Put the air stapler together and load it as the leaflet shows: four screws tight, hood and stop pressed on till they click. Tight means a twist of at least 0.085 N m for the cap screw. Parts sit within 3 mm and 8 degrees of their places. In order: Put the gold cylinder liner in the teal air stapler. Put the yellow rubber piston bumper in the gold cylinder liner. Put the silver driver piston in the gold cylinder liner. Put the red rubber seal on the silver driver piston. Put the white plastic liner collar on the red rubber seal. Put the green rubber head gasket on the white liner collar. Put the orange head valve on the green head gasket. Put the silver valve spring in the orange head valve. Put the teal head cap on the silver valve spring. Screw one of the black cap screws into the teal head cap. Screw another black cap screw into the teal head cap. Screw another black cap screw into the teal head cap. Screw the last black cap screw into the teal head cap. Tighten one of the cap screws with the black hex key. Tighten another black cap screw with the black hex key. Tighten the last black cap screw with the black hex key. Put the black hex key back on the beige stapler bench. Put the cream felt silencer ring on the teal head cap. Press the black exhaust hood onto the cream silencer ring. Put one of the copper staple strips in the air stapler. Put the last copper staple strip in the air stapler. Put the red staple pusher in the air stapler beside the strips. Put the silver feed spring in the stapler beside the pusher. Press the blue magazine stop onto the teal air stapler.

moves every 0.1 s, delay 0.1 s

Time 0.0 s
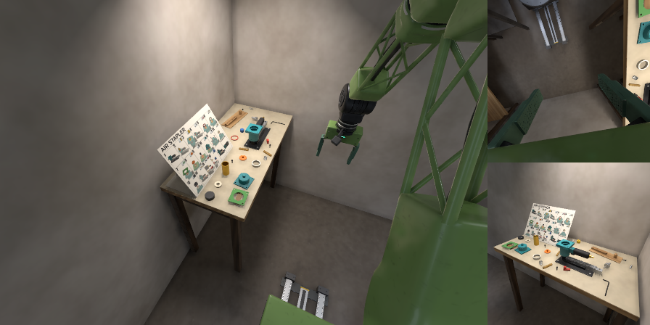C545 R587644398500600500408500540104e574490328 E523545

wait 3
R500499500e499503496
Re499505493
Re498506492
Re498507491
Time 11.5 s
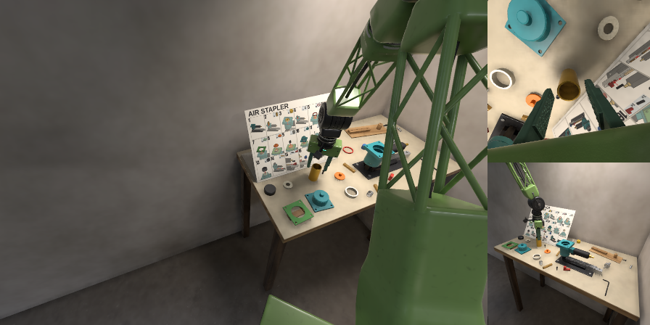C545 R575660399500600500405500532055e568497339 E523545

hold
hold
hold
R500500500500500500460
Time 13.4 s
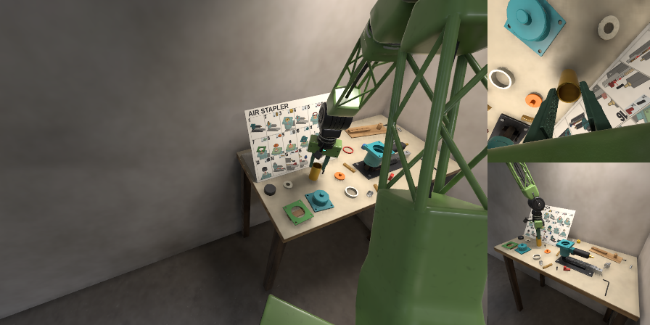C545 R575659399500600500405500532038e568497338 E523545

R531470506
R541471508
R547472509
R549472509
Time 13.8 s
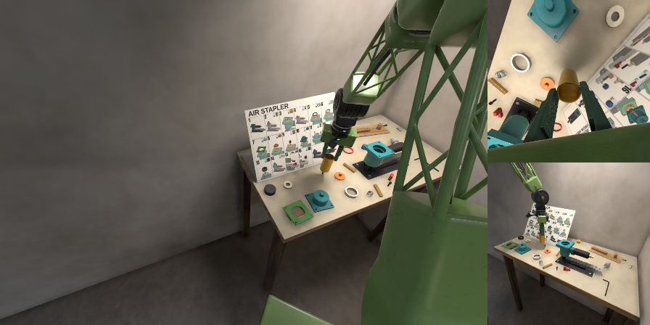C545 R587647401500600500405500532038e574493331 E523545

R549472509
R549472509
R549472510
R550474510
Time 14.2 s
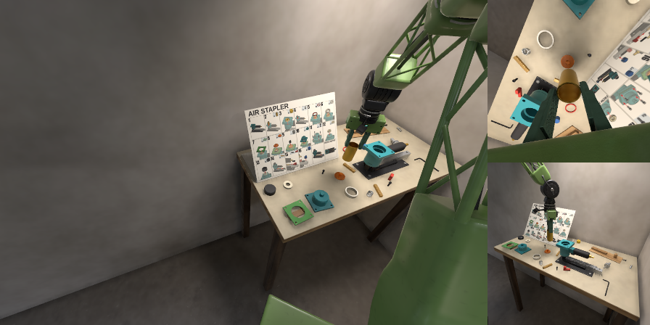C545 R608635405500600500405500532038e584491326 E523545

R552480510
R552487510
R545495509
R536501507
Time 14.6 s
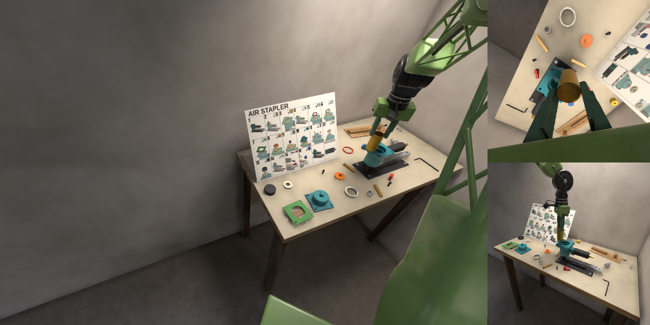C545 R630626409500600500405500532038e594493325 E523545

R522504504
R510504502
R502502501
hold
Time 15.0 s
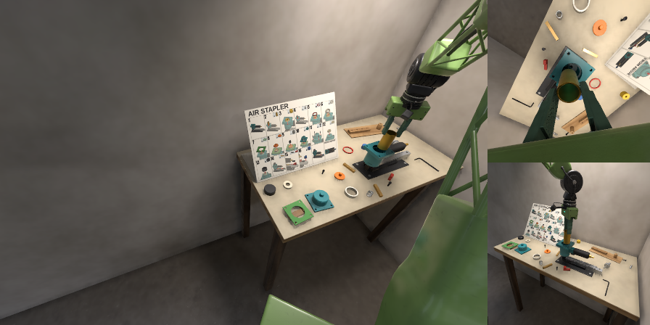C545 R641627411500600500405500532038e600496327 E523545

hold
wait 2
R498503499
R495507499
R494509499
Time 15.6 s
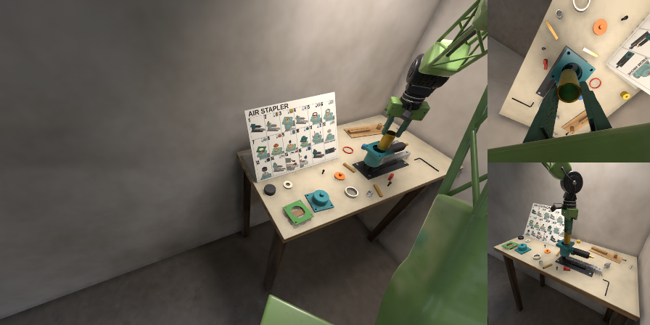C545 R641628411500600500405500532038e600496328 E523545

R494509499
hold
hold
hold
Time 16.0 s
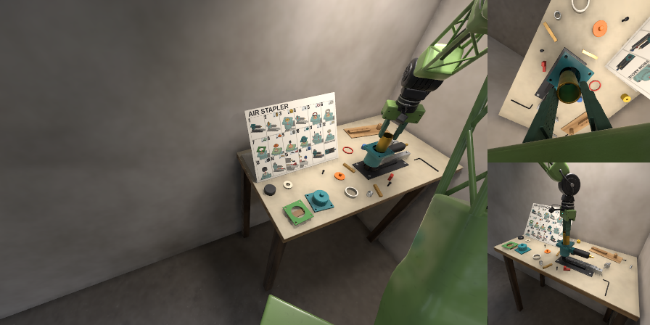C545 R639631411501600500405501532038e599496329 E523545

hold
R499498500
hold
hold
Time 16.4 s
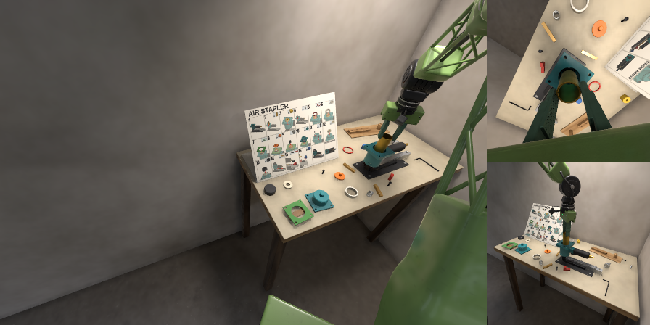C545 R639632411500600500405500532038e600497329 E523545

hold
R500499500498500501500
R499499500497500501500
hold
R499499500499500500500
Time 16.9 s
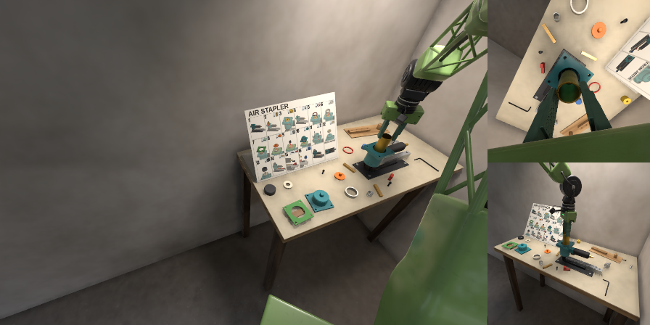C545 R638632411499600498405500532038e600497330 E523545

hold
hold
hold
hold
hold
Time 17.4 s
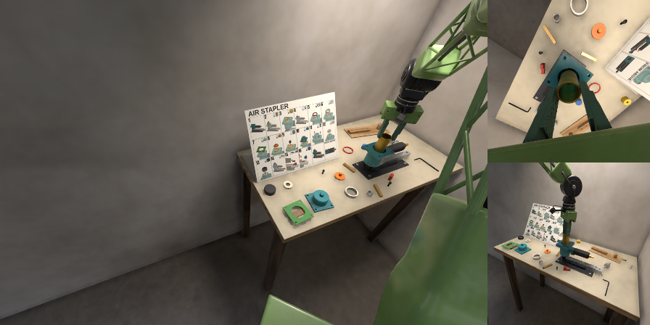C545 R638631411499600497405500532038e600497330 E523545

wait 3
R500500500
R500502500
R500503500
R500503500
R500503500500501500500
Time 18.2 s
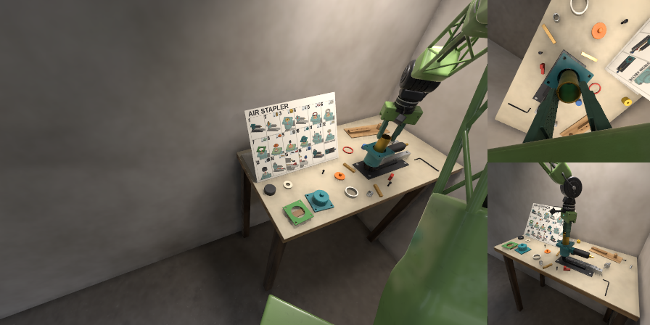C545 R638632411499600497405500532038e600498330 E523545

R500503500
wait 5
R500501500
R500499500
R500498500
R500496500
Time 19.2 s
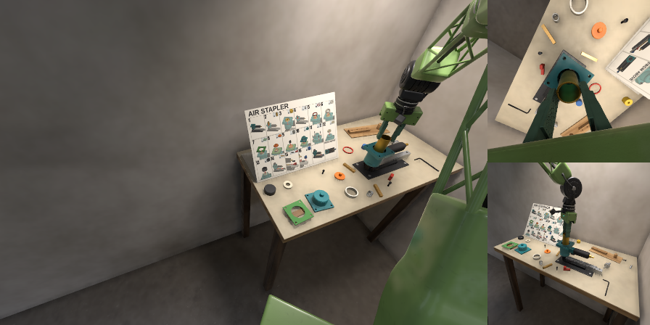C545 R638633411499600497406500533038e600498331 E523545

hold
hold
hold
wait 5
R500499500499499501500
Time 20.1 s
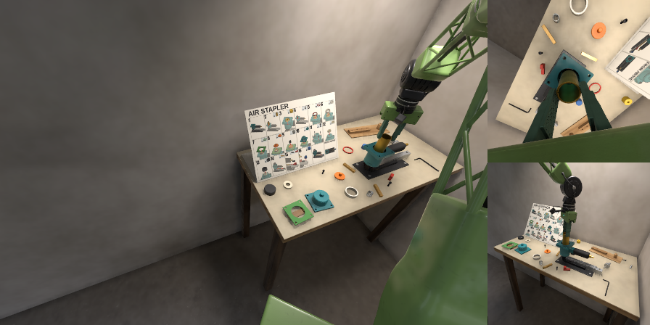C545 R638632411499600497406500533038e600498330 E523545

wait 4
R500500500
hold
hold
hold
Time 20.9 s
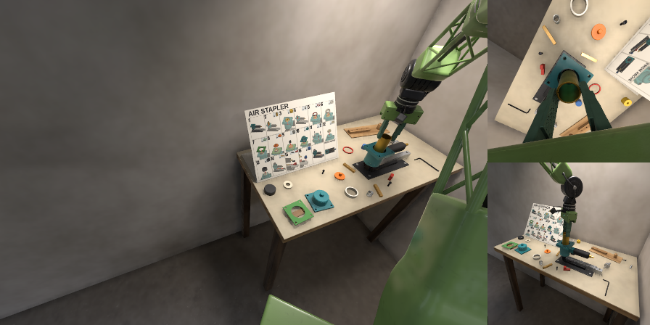C545 R638632411498600496405500532038e600498331 E523545

hold
R499499499
hold
R500499500
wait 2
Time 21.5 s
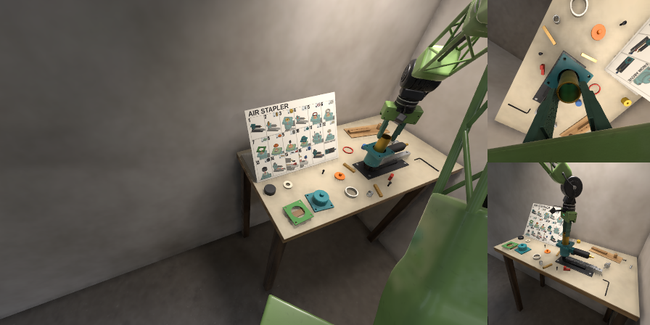C545 R638632411498600496405500532038e600498330 E523545

hold
R500501500
R500502500
R500503500500501500500
R500503500
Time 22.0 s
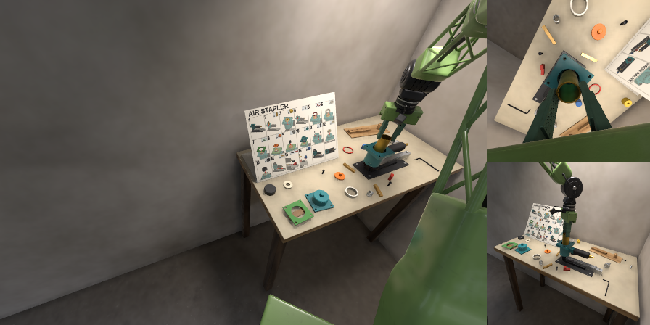C545 R638633411498600496405500533038e600498331 E523545

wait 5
R500500500
R500499500
R500497500
R500496500
hold
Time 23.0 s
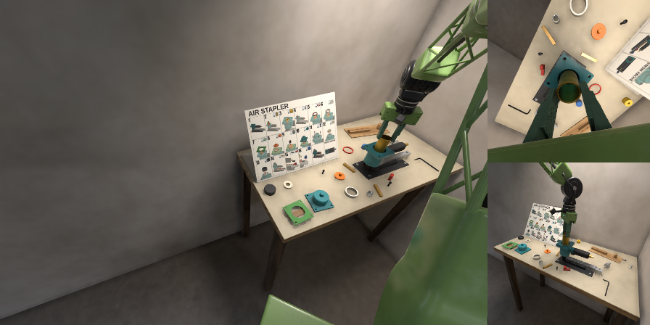C545 R638632411498600496406500533038e600498331 E523545

hold
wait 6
R500499499
hold
R500499500
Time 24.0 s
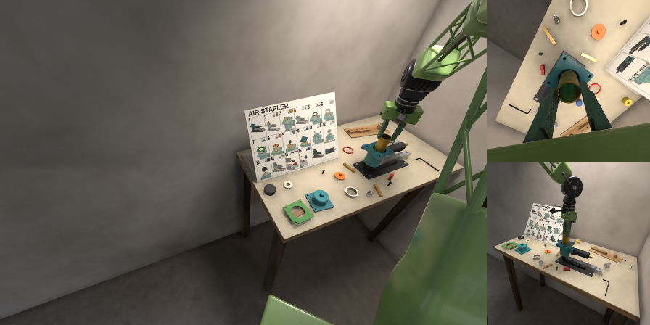C545 R638632410498600496406500533038e600498330 E523545

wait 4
R500499499
hold
R500499500
hold
hold
hold
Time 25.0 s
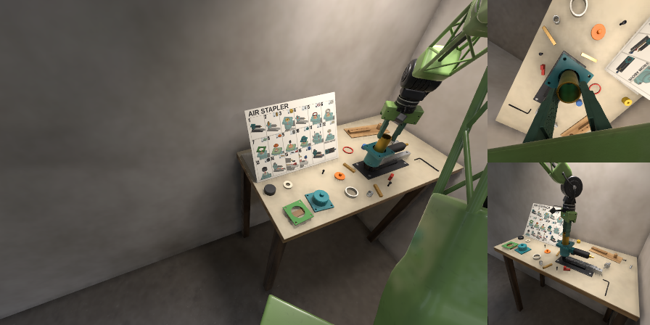C545 R638632410498600496406500533038e600498330 E523545

R500501500
R500503500
R500504500
R500503500
hold
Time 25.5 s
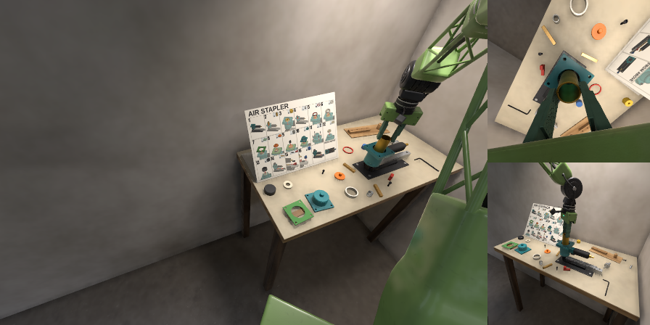C545 R638633411498600496406500533038e600498331 E523545

R500500500
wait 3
R500502500
R500504500
R500508500
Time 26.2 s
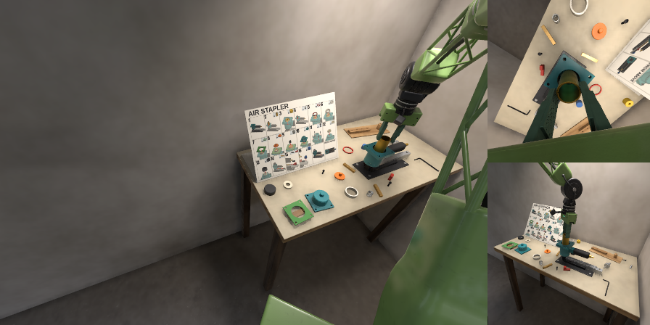C545 R638634411498600496406500533038e601499331 E523545

R500511500
R500513500
R500513500
R500512500
